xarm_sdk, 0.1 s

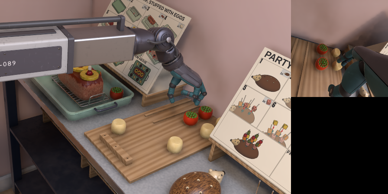R 785 -61 126, -2 -4 -100, 89 -46 0, 63, tips 15 9 122, 24 86 123, 7 86 122, -8 32 78, -18 32 70. Base. Camera 82 -802 731, 51 69 -52, 84 -53 12
arm.set_servo_cartesian([784.8, -61.0, 126.4, -180.0, 2.8, 62.9])
arm.set_gripper_position(573)
arm.move_thumb(14.8, 8.6, 122.0)
arm.move_index(24.0, 86.4, 123.1)
arm.move_middle(6.6, 86.2, 122.5)
arm.move_ring(-8.5, 31.6, 78.1)
arm.move_little(-18.2, 32.1, 70.3)
base.move(0.0, 0.0, 0.0)

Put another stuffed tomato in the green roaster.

arm.set_servo_cartesian([799.8, -62.2, 123.3, -180.0, 2.8, 53.6])
arm.move_thumb(14.9, 9.0, 122.0)
arm.move_middle(6.6, 86.4, 122.5)
arm.move_ring(-8.5, 31.5, 77.7)
arm.move_little(-18.0, 32.3, 70.8)
base.move(0.0, -0.2, 0.0)
